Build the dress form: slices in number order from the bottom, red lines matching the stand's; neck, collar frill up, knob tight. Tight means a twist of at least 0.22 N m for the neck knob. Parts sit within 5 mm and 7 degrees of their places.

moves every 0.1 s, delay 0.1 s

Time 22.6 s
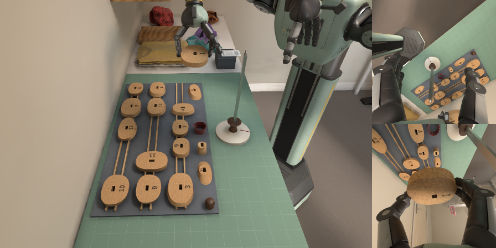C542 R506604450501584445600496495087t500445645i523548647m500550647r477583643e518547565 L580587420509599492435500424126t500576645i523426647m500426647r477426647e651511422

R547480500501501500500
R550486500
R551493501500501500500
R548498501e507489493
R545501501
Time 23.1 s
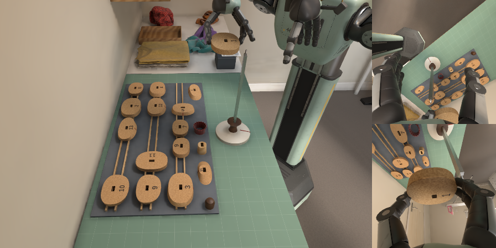C542 R534592450499584445600496493087t500445645i523548647m500550647r477583643e522540563 L580587420509599492435500424126t500576645i523426647m500426647r477426647e651511422

R534502501
R522501500
R511500500
hold
hold
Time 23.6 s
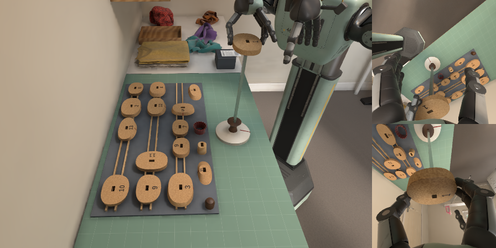C542 R550593450500584445600496493087t500445645i523548647m500550647r477583643e524536559 L580587420509599492435500424126t500576645i523426647m500426647r477426647e651511422

hold
hold
hold
R501505499500501499500
R501510498500502499500
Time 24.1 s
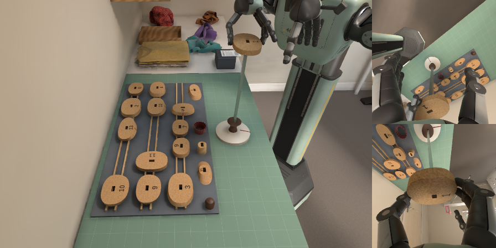C542 R550593450500584445600495493087t500445645i523548647m500550647r477583643e524537560 L580587420509599492435500424126t500576645i523426647m500426647r477426647e651511422

R501513498
R501514499
R502515500
R502515501499500500500
R501520501e495507498
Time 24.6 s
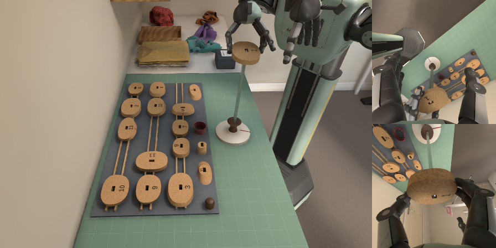C542 R550600449500583445599494491087t500445645i523547647m500550646r477583643e522539557 L580587420509599492435500424126t500576645i523426647m500426647r477426647e651511422

R501529500
R501536500
R501545501
R502551500e488522487
R502553500e488524485
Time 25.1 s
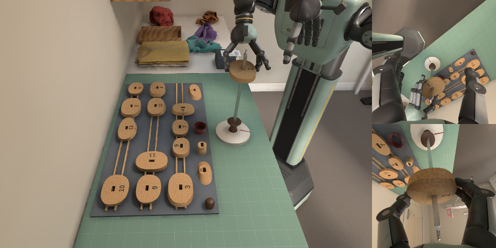C542 R550621449500583445599494491087t500445645i523547647m500550646r477583643e517547555 L580587420509599492435500424126t500576645i523426647m500426647r477426647e651511422

R501552500e488528485
R501553501e489530485
R501554500
R502554500
R502552500
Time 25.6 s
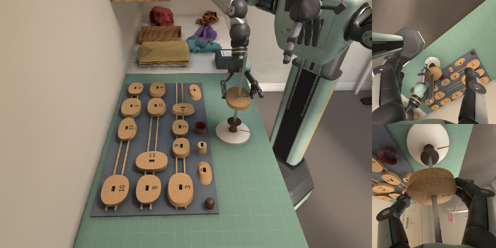C542 R550651449500584445599494491087t500445645i523547647m500550646r477583643e511562547 L580587420509599492435500424126t500576645i523426647m500426647r477426647e651511422

R502551500e494534489
R502543500
R502533500
R502522500
R502513500
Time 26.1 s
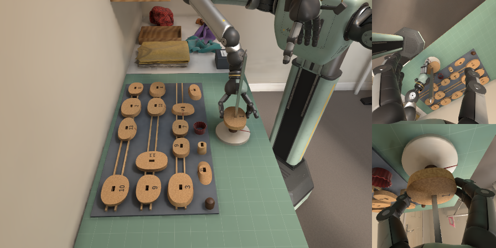C542 R550675449499584445599495491087t500445645i523547647m500550646r477583643e507579542 L580587420509599492435500424126t500576645i523426647m500426647r477426647e651511422

R502505500
hold
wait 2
Rt500509501i500494500m500493500
R502500500t500499500i500499500m500499500
Ri500501500m500501500
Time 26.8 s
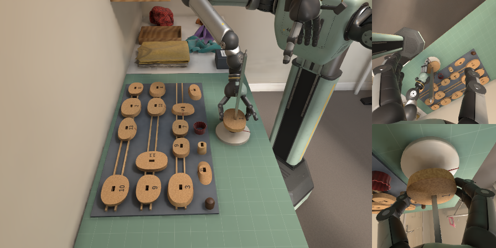C542 R550676449499583445599495491088t500444645i523547646m500550646r477583643e507582542 L580587420509599492435500424126t500576645i523426647m500426647r477426647e651511422

R501499501
R501493507502500499500t500501500i500501500m500501500
R501486514503500500500t500499500i500502500m500502500
R501482520504500500500t500496500i500505500m500505500r500501499
R501482524505500500500t500494500i500510500m500508500r500510494
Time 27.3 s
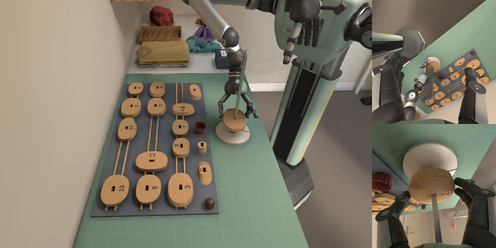C542 R550674452500585447599495491091t500442645i523549646m500551646r477583643e507579543 L580587420509599492435500424126t500576645i523426647m500426647r477426647e651511422

R500484527505500500500t500492500i500512500m500510500r500513492e502481515
R499489526505500500500i500510500m500508500r500515489
R494492517t500497500i500506500r500510492
R487494509r500507494
R475493506
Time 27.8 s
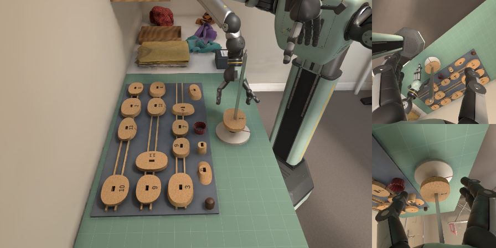C542 R549667465500588453599495490111t500434645i523562647m500563647r477596635e508572553 L581587420509599492435500424126t500576645i523426647m500426647r477426647e651511422

R464491508r500504496
R457489510499501500500r500503497
R453488511r500503497e506499536
R453488510499501501500
R452489510
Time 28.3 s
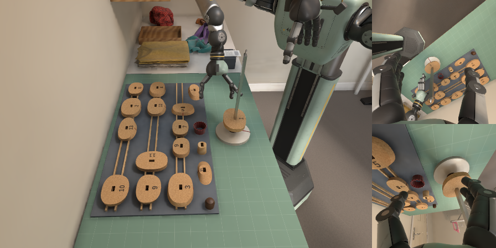C542 R529662470500588453599495490111t500434645i523563647m500563647r477599632e510572571 L580587420509599492435500424126t500576645i523426647m500426647r477426647e651511422

R452490509499501500500t500501500
R451490508499501500500r500504496
R452490508499501501500
R452491507499501501500e502497504
R451492506499501501500
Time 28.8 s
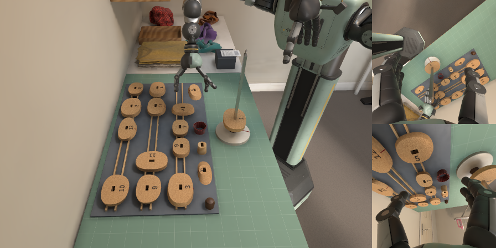C542 R502657475499587451599495488110t500435645i523563647m500563647r477600632e513573582 L580587420509599492435500424126t500576645i523426647m500426647r477426647e651511422

R452494503499502500500
R453499498499502500500
R453504495499501501500
R455510497499501501500
R456515502498502501500e494506481
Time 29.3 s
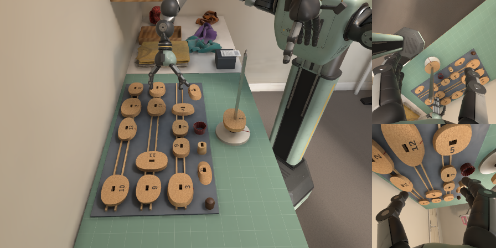C542 R474656476498586450599495487110t500435645i523563647m500563647r477600632e511573577 L580587420509599492435500424126t500576645i523426647m500426647r477426647e651511422

R456516511498502501500
R457514518498502501500
R459513523
R460513526499502501500
R464511526498502501500
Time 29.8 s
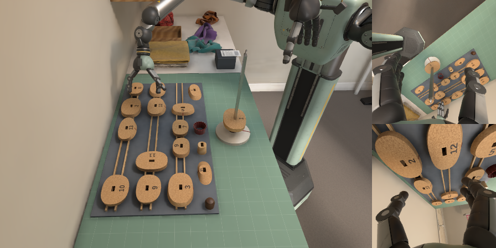C542 R452663482496585447599495484110t500435645i523563647m500563647r477600632e509578570 L580587420509599492435500424126t500576645i523426647m500426647r477426647e651511422

R469510524
R478506518499501501500
R487503511
hold
R500499501
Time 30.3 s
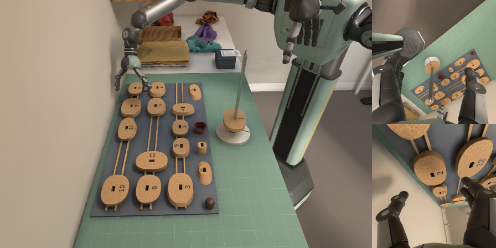C542 R435669494495584446598495483110t500435645i523563647m500563647r477600632e507583565 L580587420509599492435500424126t500576645i523426647m500426647r477426647e651511422

hold
hold
R501504498t500502500i500499500m500498500r500503497
R501511496500501501500
R501521493500502500500t500507502i500495501m500494501r500501499
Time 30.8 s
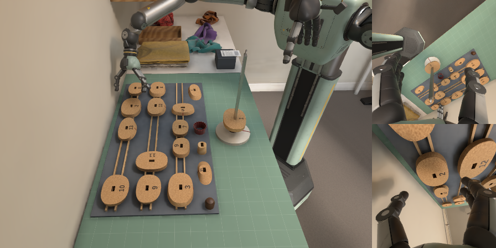C542 R433670495494584446598495482110t500435645i523563647m500563647r477600632e507584564 L580587420509599492435500424126t500576645i523426647m500426647r477426647e651511422

R501529490500502500500t500502500i500498500m500498500r500503497
R501531489t500505501i500496501m500496501r500502498
R501527490500501501500t500498499i500501499m500501499r500504497
R501520493t500501500i500498500m500498500
R501512496t500498499i500501499m500502499
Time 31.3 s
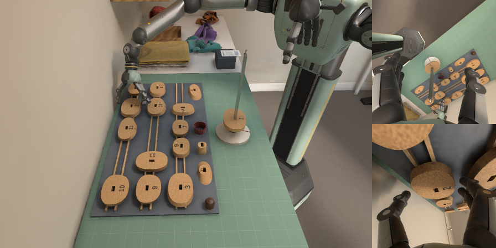C542 R433686489493584446598496480101t500439645i523560647m500558647r477600632e507594558 L580587420509599492435500424126t500576645i523426647m500426647r477426647e651511422

Rm500502500
Rm500502500
hold
R502499500
Rt500503500i500498500m500498500
R501500500t500506500i500494500m500495500
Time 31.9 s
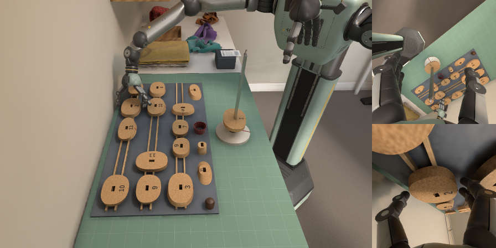C542 R433689489492584446598496480104t500438645i523560646m500560647r477602629e507596556 L580587420509599492435500424126t500576645i523426647m500426647r477426647e651511422

R501500500t500509500i500491500m500491500
Rt500511500i500489500m500489500
Ri500494500m500501500
Rt500495500i500494500m500503500
Rt500498501i500497501m500495501
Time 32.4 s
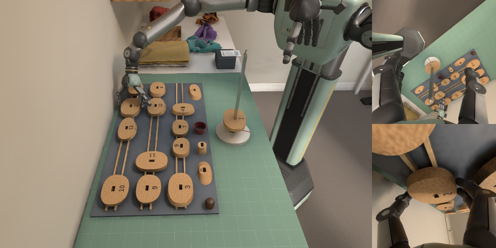C542 R432689489492584446598496480091t500446645i523550646m500555646r477602629e507597555 L580587420509599492435500424126t500576645i523426647m500426647r477426647e651511422

R502499500t500506501i500492500m500489500r500496503
Rt500515501i500488500m500484500r500494505
Rt500516501i500488500m500486500r500494505
Rt500519500i500485500m500484500r500494505
Ri500485499r500494505
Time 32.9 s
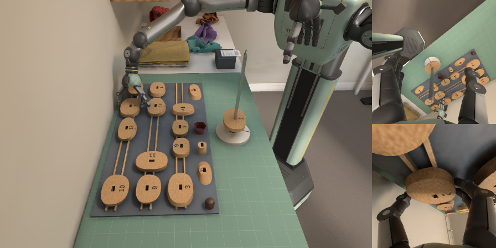C542 R433689489492584446598496480089t500445645i523546647m500551647r477597634e507597555 L580587420509599492435500424126t500576645i523426647m500426647r477426647e651511422

R501498500r500493505
R502492500r500493504
R503483500
R506468499i500486499r500495503
R511456497r500493504
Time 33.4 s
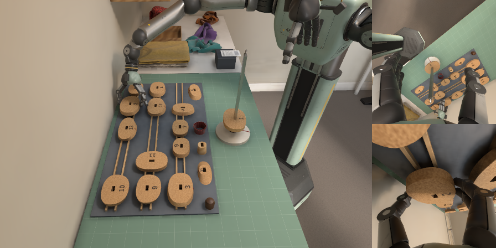C542 R433685489492584446598496480088t500445645i523546647m500551647r477587640e507594557 L580587420509599492435500424126t500576645i523426647m500426647r477426647e651511422

R519451494
R528453491500501499500
R534457489
R537460489r500498501
R538461488501500500500
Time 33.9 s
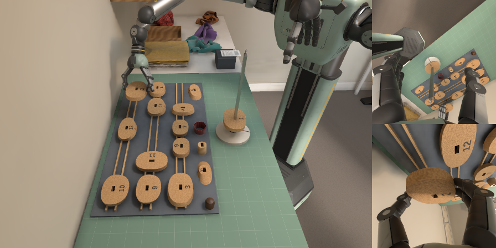C542 R444663485492584446597496478088t500445645i523546647m500551647r477581644e509580571 L580587420509599492435500424126t500576645i523426647m500426647r477426647e651511422

R538461488
R539460488500500500500
R539461488e506484510
R538462488
R538461488500501499500
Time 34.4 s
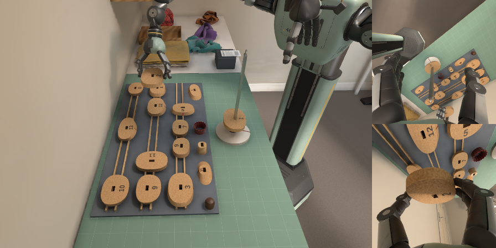C542 R466639477491584446597496478088t500445645i523546647m500551647r477580645e513572580 L580587420509599492435500424126t500576645i523426647m500426647r477426647e651511422

R537462488
R538461488500500500500
R538462488
R538461488501500500500e504479493
R539460487
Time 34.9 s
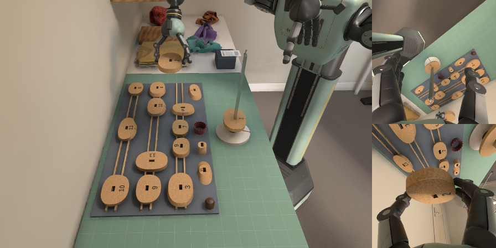C542 R486619471490584446597496476088t500445645i523546647m500551647r477580645e515564582 L580587420509599492435500424126t500576645i523426647m500426647r477426647e651511422

R539462487500501500500
R540465488
R541468488
R544472486e506477484
R546476485501501500500
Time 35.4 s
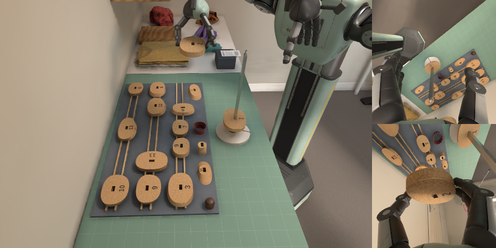C542 R507600464489583446597496475088t500445645i523546647m500551647r477580645e518553577 L580587420509599492435500424126t500576645i523426647m500426647r477426647e651511422

R547480485
R548486485
R549491485
R548495485e508482476
R547499485500501500500e509482475
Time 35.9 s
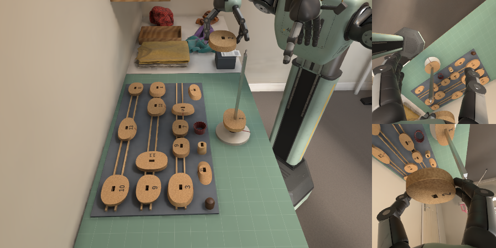C542 R533592455489584447596496474088t500445645i523546647m500551647r477580645e521542565 L580587420509599492435500424126t500576645i523426647m500426647r477426647e651511422

R543501487e508486474
R533502491e506491480
R521501494e504494487
R510500498
hold
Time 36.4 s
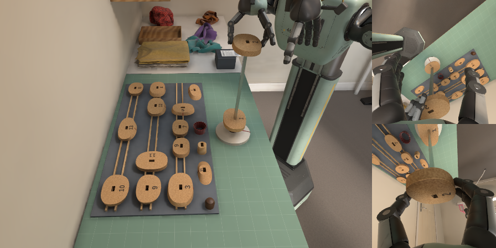C542 R550593449488584447596496473088t500445645i523546647m500551647r477580645e525534554 L581587420509599492435500424126t500576645i523426647m500426647r477426647e651511422

R501499501
hold
R501500500
R501504501500501500500
R500508502500502500500
R500511502500502500500
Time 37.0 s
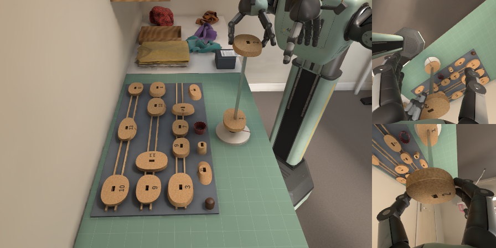C542 R550594449488584447596496473088t500445645i523546647m500551647r477580645e525534553 L580587420509599492435500424126t500576645i523426647m500426647r477426647e651511422

R501514501
R501515500
R501515501
R501517501
R501522501
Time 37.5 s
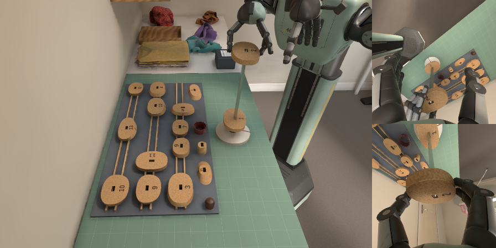C542 R550600449488584447596496471088t500445645i523546647m500551647r477580645e523537551 L580587420509599492435500424126t500576645i523426647m500426647r477426647e651511422

R501532500e492511492
R501542501e490516489
R501548501e488522486
R501550501e488525484
R501552501e487528483
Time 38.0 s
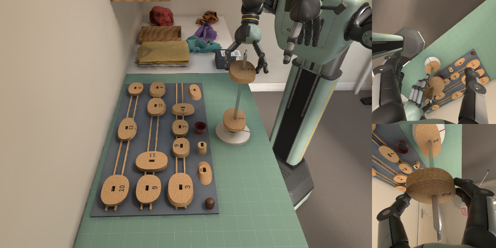C542 R550621449488584447596496471088t500445645i523546647m500551647r477580645e518545546 L580587420509599492435500424126t500576645i523426647m500426647r477426647e651511422

R501552501e488531483
R501552501e488533485
R501552501e489536486
R501550501e491536487
R501549501e492537490
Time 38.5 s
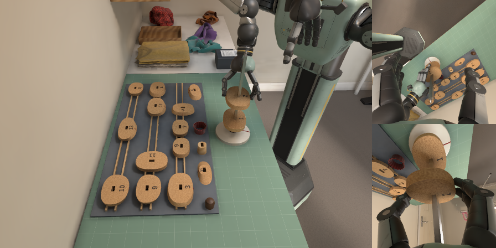C542 R550650449488584447596496471088t500445645i523546647m500551647r477580645e512562537 L580587420509599492435500424126t500576645i523426647m500426647r477426647e651511422

R501541501499500500500e494532494
R501531501
R501521501
R501512500
R501505501
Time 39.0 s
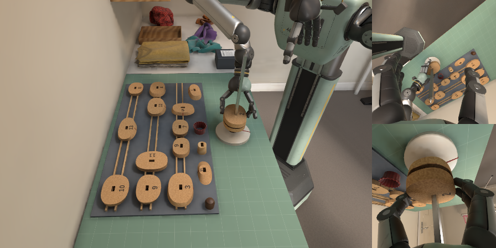C542 R550671449487584447596496471088t500445645i523546647m500551647r477580645e509577533 L580587420509599492435500424126t500576645i523426647m500426647r477426647e651511422

hold
hold
hold
Rt500509500i500493500m500492500
R501500500t500499500i500499500m500500501
Ri500501500m500501500
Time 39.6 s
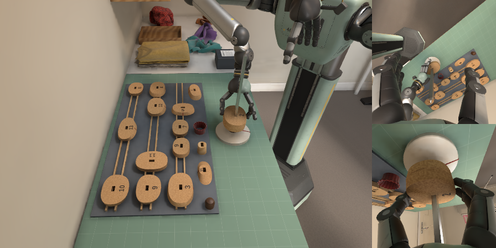C542 R550672449487583446596496471088t500445645i523546647m500551647r477580645e509578534 L580587420509599492435500424126t500576645i523426647m500426647r477426647e651511422

R501498502501500500500
R501492507503500500500t500500501i500501500m500501500
R503486513505500499500t500499500i500501500m500501500
R505483520507500499500t500495500i500505500m500505500r500501499
R506482524508500499500t500491500i500512500m500509500r500512493
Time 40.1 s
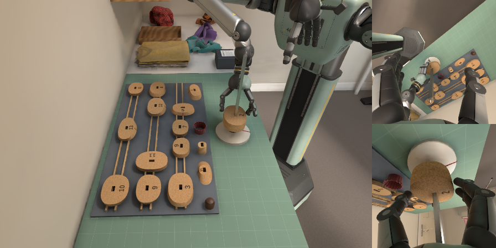C542 R551668453489587451596496471093t500443645i523548646m500553647r477580645e509574534 L580587420509599492435500424126t500576645i523426647m500426647r477426647e651511422

R507485526508500498500t500491500i500514500m500509500r500516490
R506488526508500498500i500511500e504481507
R499491519t500498500r500512491
R492492513t500501500r500509493
R481489514500501500500
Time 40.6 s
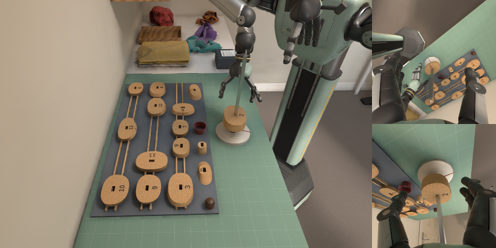C542 R552662465491592461595497470111t500433645i523563647m500562647r477597633e511565539 L581587420509599492435500424126t500576645i523426647m500426647r477426647e651511422

R471486518498502500500
R463485519497502500500r500502499
R458486516498502501500
R454489510498502501500e505506542
R452492503498502501500
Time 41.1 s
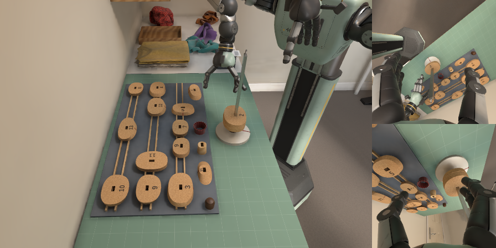C542 R533654474489590458594496467110t500435645i523563647m500562647r477602630e510567565 L580587421509599492435500424126t500576645i523426647m500426647r477426647e651511422

R453497495497502501500r500502498
R453501489497502501500r500502498
R455504484498502501500
R456506479498502501500e496503487
R459509475497502501500e495503481
